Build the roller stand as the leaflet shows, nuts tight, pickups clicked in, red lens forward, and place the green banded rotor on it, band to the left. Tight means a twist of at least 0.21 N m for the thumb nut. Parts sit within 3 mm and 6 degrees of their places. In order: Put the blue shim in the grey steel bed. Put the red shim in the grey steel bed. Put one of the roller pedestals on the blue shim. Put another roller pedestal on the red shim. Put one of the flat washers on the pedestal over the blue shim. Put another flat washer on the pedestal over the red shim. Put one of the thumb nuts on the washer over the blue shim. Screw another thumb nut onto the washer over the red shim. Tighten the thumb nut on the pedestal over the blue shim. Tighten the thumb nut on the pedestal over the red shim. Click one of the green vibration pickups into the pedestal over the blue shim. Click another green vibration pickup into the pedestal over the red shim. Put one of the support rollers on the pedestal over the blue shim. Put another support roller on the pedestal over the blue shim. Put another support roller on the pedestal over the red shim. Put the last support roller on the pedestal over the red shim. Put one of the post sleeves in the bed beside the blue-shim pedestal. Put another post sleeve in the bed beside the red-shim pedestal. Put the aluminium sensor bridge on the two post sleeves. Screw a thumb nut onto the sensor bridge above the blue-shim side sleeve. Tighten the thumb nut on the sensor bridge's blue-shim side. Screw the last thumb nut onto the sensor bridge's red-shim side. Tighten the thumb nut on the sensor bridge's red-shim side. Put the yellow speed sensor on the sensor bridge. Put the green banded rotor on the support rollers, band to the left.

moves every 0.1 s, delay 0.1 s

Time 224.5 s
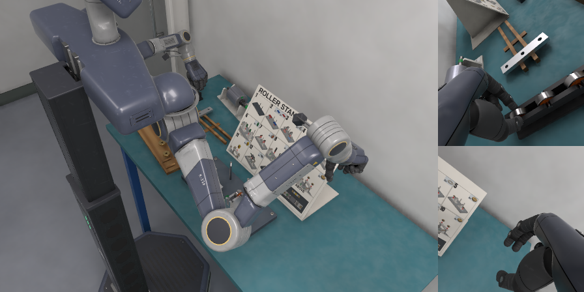C546 R572691412500600500580500560037t515521624i524573625m506573625r490541566l478539560e499689368 L470772603502600497443504582002t515466625i516443626m507456574r490460566l479461560e409706572

Lt500495498i500505498m500500499r500500499l500500499
Lm500500497r500499498l500500498
Lt500492498i501504498r500500497l500500497
Lm500500497r500500497
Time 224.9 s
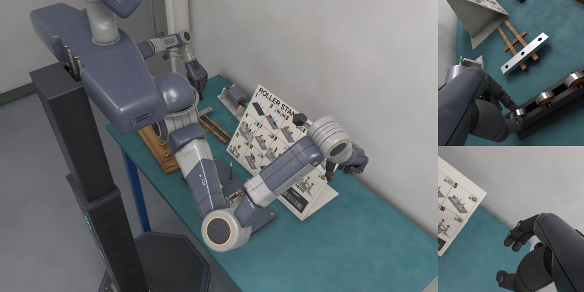C546 R572691412500600500580500560037t515521624i524573625m506573625r490541566l478539559e499689368 L470772603502600497443504582001t515467624i516444626m507456572r490459564l478461558e409706572

hold
hold
hold
L499498499
L499492499t500493499i501506499m500500499r500499499l501499499
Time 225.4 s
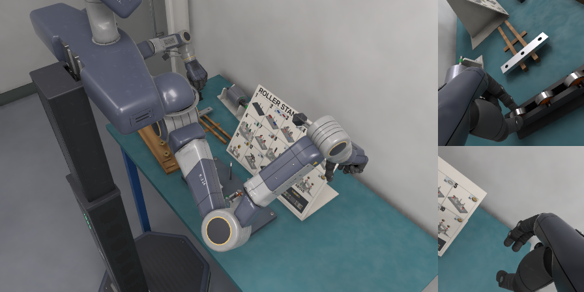C546 R572691412500600500580500560037t515521624i524573625m506573625r490541566l478539560e499689368 L470772603502600497443504582001t515466625i516444626m507456570r490460562l478461557e408706572

L499485500
L499481500
L499481500e494495504
L499488500
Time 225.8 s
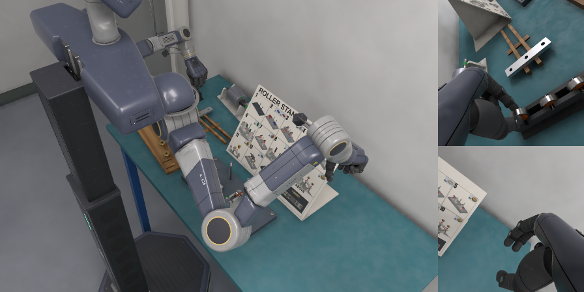C546 R572691412500600500580500560037t515521624i524573625m506573625r490541566l478539560e499689368 L470765603502600497443504582000t515465625i516444627m507456569r491459561l479460556e406705573

hold
hold
L501498490t501493498i501509497
L503496480t502488496i502513495m500500498r499500499l500500499
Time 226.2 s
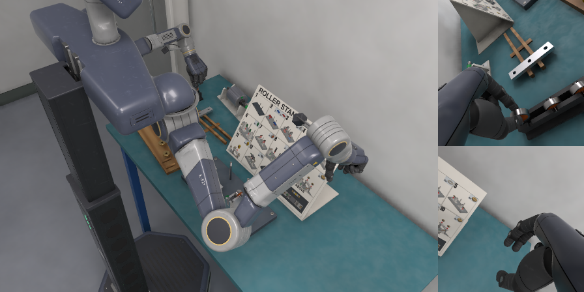C546 R572691412500600500580500560037t515521624i524573625m506573625r490541566l478539560e499689368 L470764602502600496443504582000t515465625i516444627m507456569r491459561l479460556e405705573

L506495467t502486496i502514495m500500497r499500497l500500498
L508493457500499500500m500500497
L510492450m500500497r500499497l500499498e486519480
L511491448499499500500i502514495m500500497l500499498
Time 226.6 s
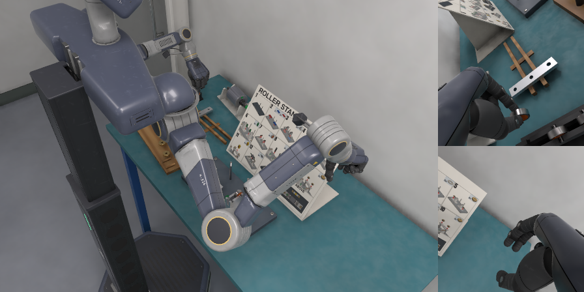C546 R572691412500600500580500560037t515521624i524573625m506573625r490541566l478539559e499689368 L474761584502600497442504581000t515464625i516445626m507456566r490459558l479460553e399714566

L511492447
L511492447499499499500m500499498r500499498l500499498
L510492447
L510491448500499500500e500512482
